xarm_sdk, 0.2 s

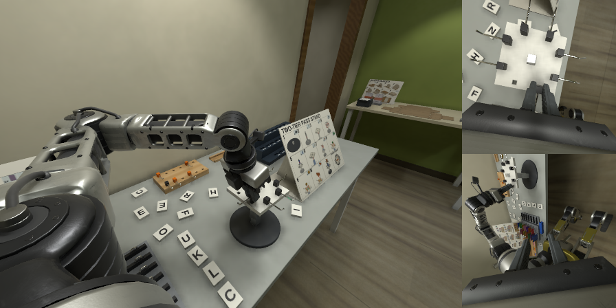R 304 -107 1132, -17 68 -71, 18 -68 -71, 36. L 390 306 947, 34 -1 -94, -1 -100 0, 13. Base. Head 48 29. Camera 101 68 1274, 58 65 -49, 74 -67 0
right.set_servo_cartesian([304.1, -107.4, 1131.7, -135.0, -0.2, 14.4])
right.set_gripper_position(277)
left.set_servo_cartesian([390.0, 306.3, 947.1, 179.8, -20.0, -0.6])
left.set_gripper_position(99)
base.move(0.0, 0.0, 0.0)
head.move(48.1, 29.1)

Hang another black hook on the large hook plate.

right.set_servo_cartesian([304.1, -107.4, 1131.6, -135.0, -0.2, 14.4])
left.set_servo_cartesian([390.0, 306.3, 942.1, 179.8, -20.0, -0.6])
left.set_gripper_position(0)
base.move(0.2, 0.0, 0.0)
